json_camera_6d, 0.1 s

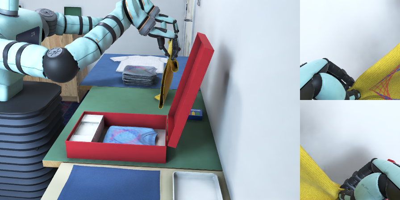R 73 -144 934, 25 89 38, 97 -20 -16, 0, tips 15 32 104, 18 43 106, 6 41 104. L 96 -267 1204, 26 89 38, -96 20 17, 0, tips 14 -34 103, 17 -47 105, 3 -41 104. Base. Camera 512, 2 -91 -41
{"right": {"position": [0.073, -0.144, 0.934], "rotation": [0.071, -0.412, 0.908, 0.967, -0.196, -0.164], "gripper": 0.000, "thumb": [0.015, 0.032, 0.104], "index": [0.018, 0.043, 0.106], "middle": [0.006, 0.041, 0.104]}, "left": {"position": [0.096, -0.267, 1.204], "rotation": [-0.075, 0.413, -0.908, -0.964, 0.204, 0.172], "gripper": 0.000, "thumb": [0.014, -0.034, 0.103], "index": [0.017, -0.047, 0.105], "middle": [0.003, -0.041, 0.104]}, "base": [0.000, 0.000, 0.000]}

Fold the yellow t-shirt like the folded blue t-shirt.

{"right": {"position": [0.086, -0.159, 0.925], "rotation": [0.071, -0.413, 0.908, 0.955, -0.233, -0.181], "gripper": 0.000, "thumb": [0.017, 0.061, 0.089], "index": [0.015, 0.022, 0.095], "middle": [0.004, 0.034, 0.100]}, "left": {"position": [0.110, -0.282, 1.196], "rotation": [-0.074, 0.414, -0.907, -0.952, 0.242, 0.188], "gripper": 0.000, "thumb": [0.016, -0.060, 0.089], "index": [0.016, -0.027, 0.096], "middle": [0.004, -0.035, 0.100]}, "base": [0.000, 0.000, 0.000]}
